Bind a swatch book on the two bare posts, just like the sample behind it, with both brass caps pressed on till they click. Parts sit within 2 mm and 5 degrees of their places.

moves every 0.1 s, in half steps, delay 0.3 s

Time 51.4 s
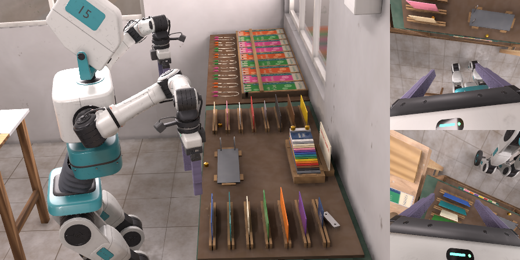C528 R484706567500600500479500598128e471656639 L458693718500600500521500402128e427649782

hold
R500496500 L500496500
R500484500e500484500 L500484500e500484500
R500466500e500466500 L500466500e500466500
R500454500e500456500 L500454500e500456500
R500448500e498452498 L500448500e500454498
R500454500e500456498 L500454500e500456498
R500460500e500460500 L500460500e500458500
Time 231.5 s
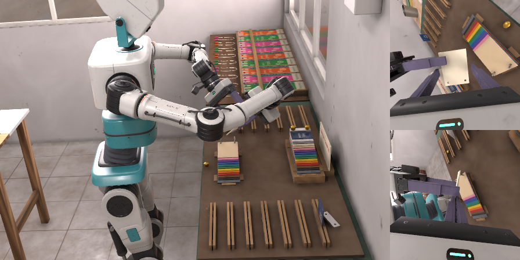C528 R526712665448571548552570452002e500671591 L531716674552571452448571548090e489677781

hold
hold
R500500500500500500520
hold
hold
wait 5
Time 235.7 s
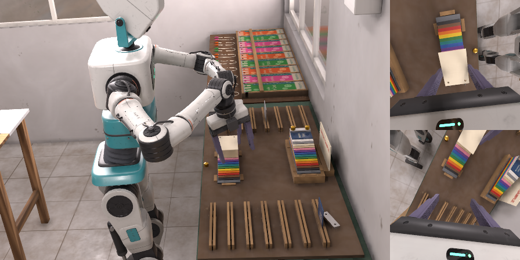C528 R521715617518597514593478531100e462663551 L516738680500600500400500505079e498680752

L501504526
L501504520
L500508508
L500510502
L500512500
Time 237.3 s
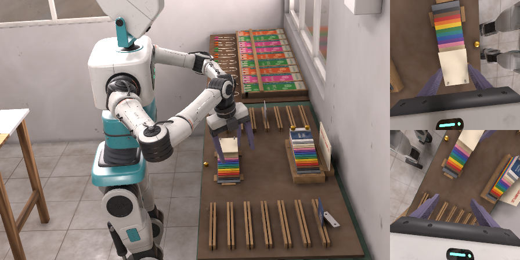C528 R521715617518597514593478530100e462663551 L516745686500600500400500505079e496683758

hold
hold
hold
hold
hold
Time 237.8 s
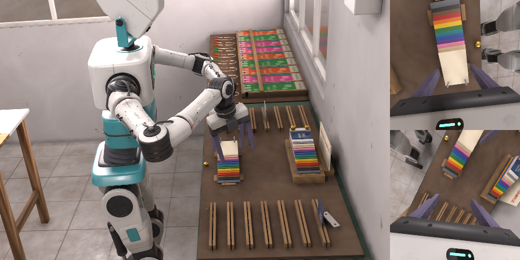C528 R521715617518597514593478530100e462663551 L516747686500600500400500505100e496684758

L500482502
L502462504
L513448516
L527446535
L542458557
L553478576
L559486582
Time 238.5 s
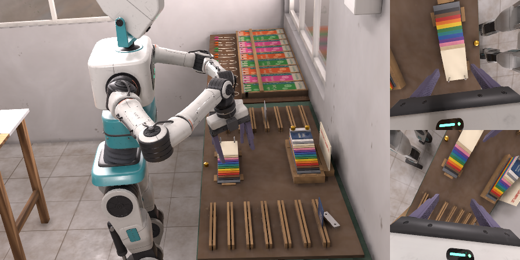C528 R521715617518597514593478530100e462663551 L517740688500600500400500505100e497680760

L559488584
L561488584
L561488584500500500460
L561488584500500500460e489478532
L561488584500500498460
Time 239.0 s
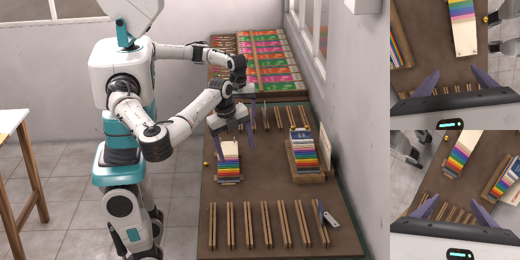C528 R521715617518597514593478530100e462663551 L531732708500600500400500505100e494675773

L561488584
L561488584502500498460
L561488584502500500460
L557488580500500500465
L548498566
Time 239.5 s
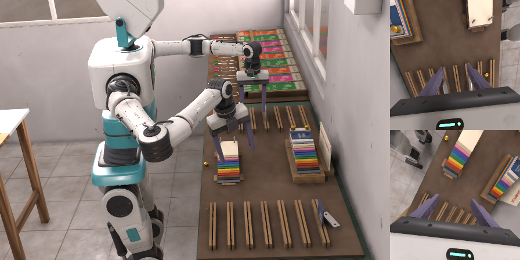C528 R521715617518597514593478530100e462663551 L548729732500600499400500505064e491670780

L536510549
L519516527
L508516508502498498500
L502512500
hold
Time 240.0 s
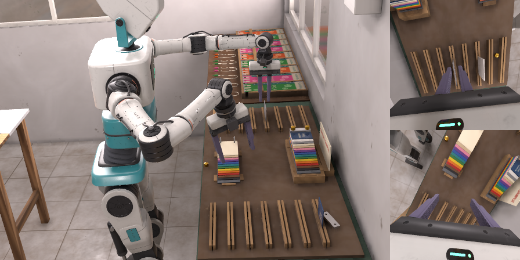C528 R521715617518597514593478530100e462663551 L562728752499600499400499506022e492667779

hold
hold
L498510494
L498522486
L498540486
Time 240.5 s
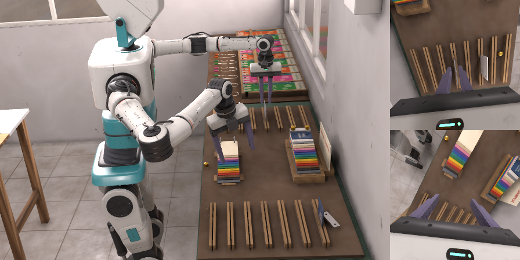C528 R521715617518597514593478530100e462663551 L563730753500600500400500505022e492668778

L498550490
L500540496
L500524498
L500510500
L500504500
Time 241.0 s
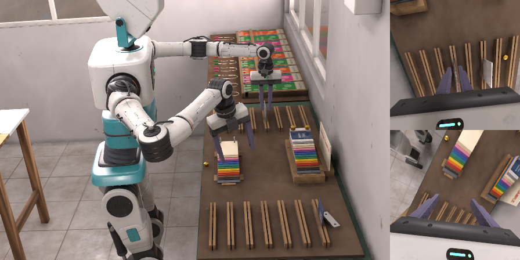C528 R521715617518597514593478530100e462663551 L562740750499600500400499505022e492672777

hold
L500500500500500500478
hold
hold
hold
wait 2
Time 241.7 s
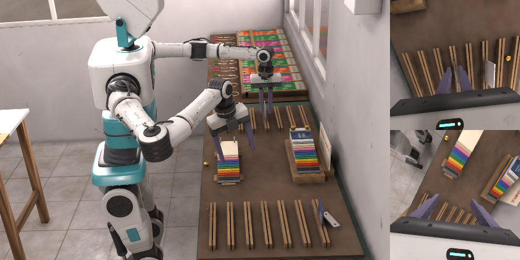C528 R521715617518597514593478530100e462663551 L562742750500600500400500505022e492673777

hold
hold
L500484500e500486504
L500466500
L500438500
L498416500
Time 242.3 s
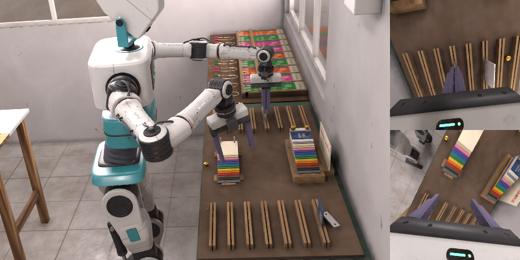C528 R521715617518597514593478530100e462663551 L562741750500600500400500505002e492673777

R500500504 L496412496500498502500
R500500512502498498500 L492424488500496506500
R501498536504494492500 L483448473496488512500
R500496562504490488500e524498511 L473472459493482518500
R497494588507484484500 L468488451491478522500
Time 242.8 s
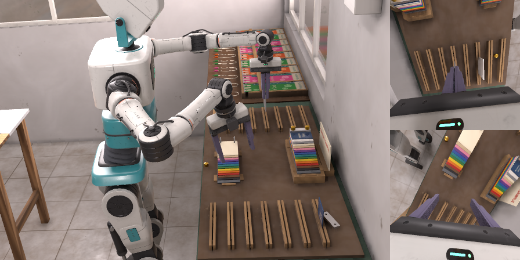C528 R521715618518597514593478531100e462663551 L562722750499600500400499504002e493665778

R499492602509482480500 L466496447491474524500
R504492608511482478500 L464498443491474524500
R510490610511482478500 L464496443491474524500
R512490612511482480500 L466494443489474524500e507504478
R512490612511482480500 L466496445489474524500e504498486
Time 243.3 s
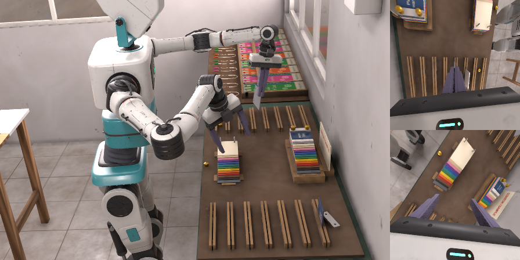C528 R521713639530593523584463540100e470664555 L554716737482598490403480484002e497662770

R508492612511482480500 L466494443491474524500e504498486
R500492614511482478500 L466494443491474524500e502508488
R492492612511482478500 L466494443489474524500
R486492606511482480500 L466494443489474524500
R483494591509484482500 L466494443491474524500
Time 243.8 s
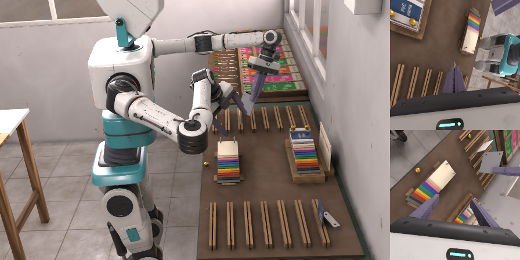C528 R523711671541583538567444549100e487670570 L544714721465590475417457464002e498663765

R483498573509486484500 L468494441491474524500
R492506548506492490500 L472492445489476524500
R503512528502496496500 L474494451489478522500
R508514514 L481496465493484516500
R506510506 L489496480496490508500
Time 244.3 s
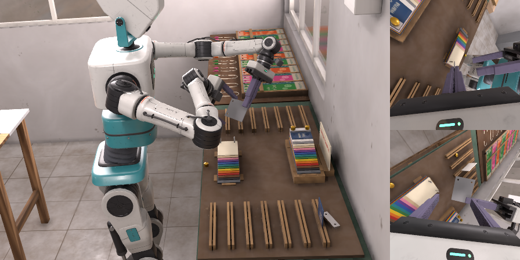C528 R519710696548571551549430552100e497676588 L535713705454578457440437451002e498669764

R502504502
hold
hold
hold
hold
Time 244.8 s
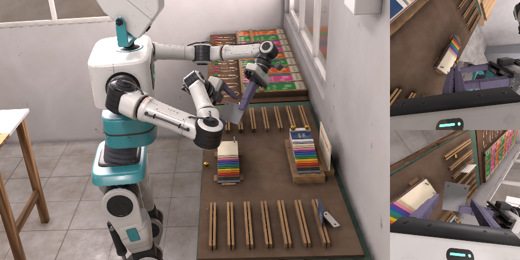C528 R521712699548571552548430552100e498678591 L532712698452571448452429448002e497674765

hold
R506510508
R512518514
R512518514
R510514510
hold
R502502502
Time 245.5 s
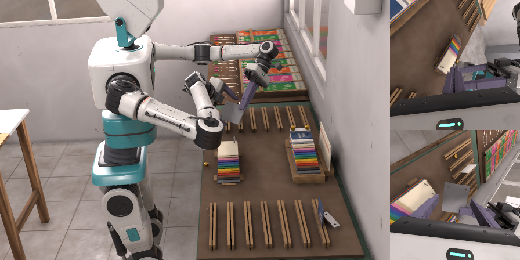C528 R522714701548571552548430552100e498679592 L532712698452571448452429448002e497674765

R500500500502500500469
R500500500
hold
hold
hold
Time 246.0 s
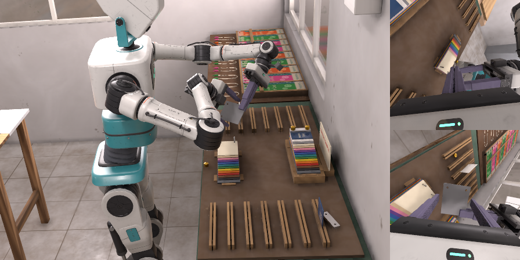C528 R523716702548571552548429552100e498681593 L532712698452571448452429448002e497674765

hold
hold
hold
L500500500500500502520
hold
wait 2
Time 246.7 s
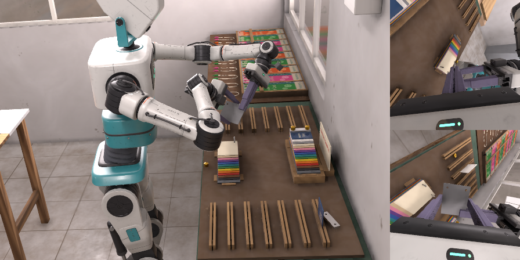C528 R523716702548571553548429552079e498681593 L532712698452571448452429448002e497674765

hold
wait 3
L510484510
R500500498498502500500 L521470523500500498500
R498506494498506504500 L523470533502504496500
R496512490496512510500 L519480541504508492500
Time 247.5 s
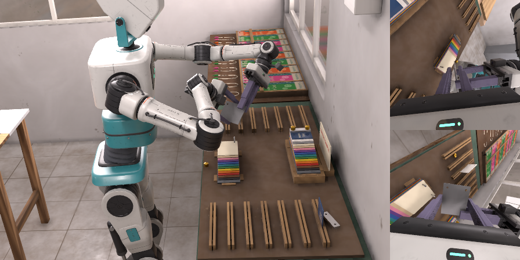C528 R523716702548571552548429552079e498681593 L532712698452570448452429448022e497674764

R497518482493518518500 L508498546506514486500e502476514
R497522478491524522500e509492518 L500516554509522480500e495480532
R495524476491526524500 L496524556509526478500e489480538
R493526476489526524500 L496524558509526476500e487480544
R493526476489526524500 L496524558509526476500e482484545
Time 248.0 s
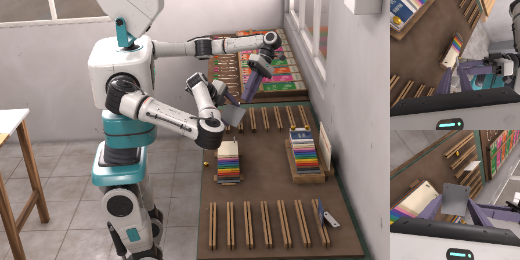C528 R523719700546576546558435550079e499681595 L536706707453575453445434450022e498667765

R491524476491526524500 L496524560509526476500e483490543
R491524476491526524500 L498524560511526476500e481494541
R491524476489526524500 L498524558511526476500
R491524476489526524500 L500524556509526476500
R491524476491526524500 L500524558509526476500
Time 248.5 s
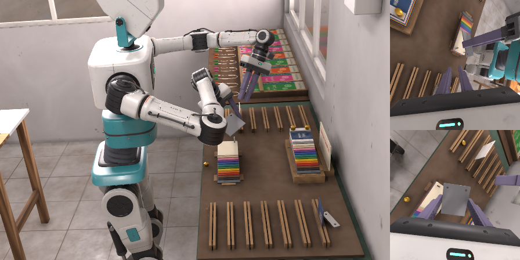C528 R521726693536589527582455537079e501680601 L535713724462588471420453462022e494663777

R491524476491526524500 L498522558511526476500
R491524478491526524500 L498522558511526478500
R491522480489526522500 L500522556509526478500
R491520480489524522500 L500522556509526476500
R493516482493520518500 L500524550509524478500
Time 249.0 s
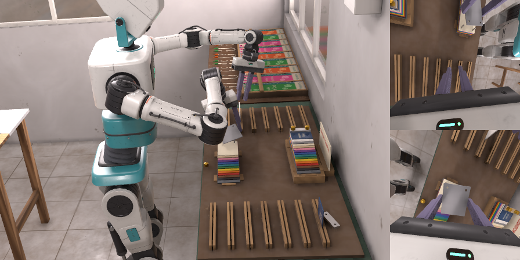C528 R518733686519597511596479517079e501682605 L535720740479597488405477481022e486663789

R494512486496516514500e502496500 L501524542507520482500e467498533
R496508490496510508500e506484500 L499526526504512490500
R498504496498504504500e504486498 L500526512502506496500
Re502492498 L500518504
L500508500
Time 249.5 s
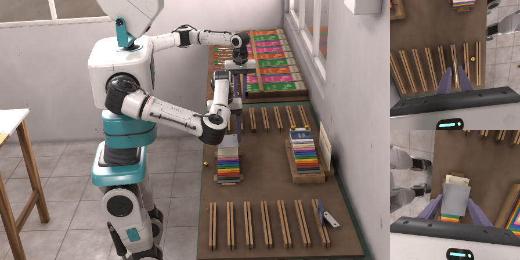C528 R516738681502600501600498497079e502683607 L534726754498600499400498503022e476664800

hold
hold
L500500500
hold
hold
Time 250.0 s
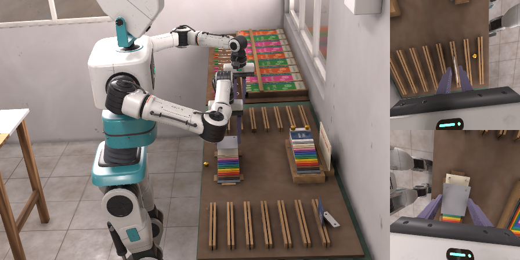C528 R516738680500600500600500495079e502681607 L534730756500600500400500506022e474665801

R500502508 L498510492
R499502518 L497522484
R501502526 L498538486
R503502528 L498548490
R501504520 L498542494500498498500
R500508510 L500526500
R500510504 L500512500
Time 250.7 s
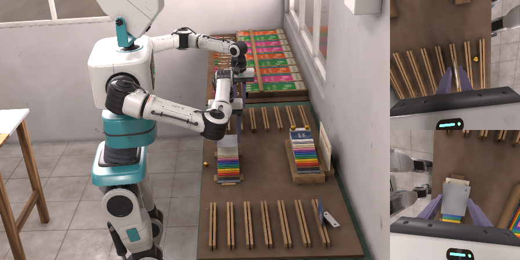C528 R516739684500600500600500495079e503681610 L534737753499600500400499506022e475667800

R500512500
R500512500
hold
R500502500
hold
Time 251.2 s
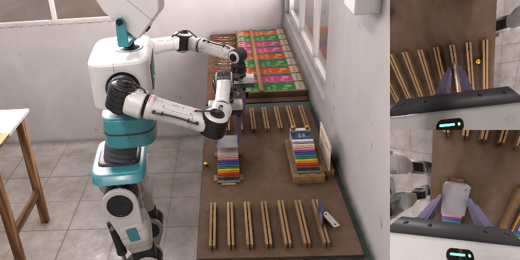C528 R516741687500600500600500495079e503682613 L534742753500600500400500505022e475670799

hold
R500514500
R500524500
R500520500
R500510500
hold
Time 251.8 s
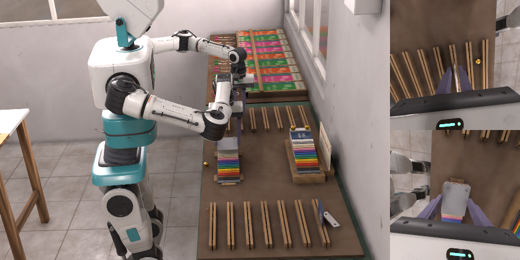C528 R516744687500600500600500495079e502683613 L534742753500600500400500505022e475670799

R500502500
R500502500500500500521 L500500500500500500478
hold
hold
hold
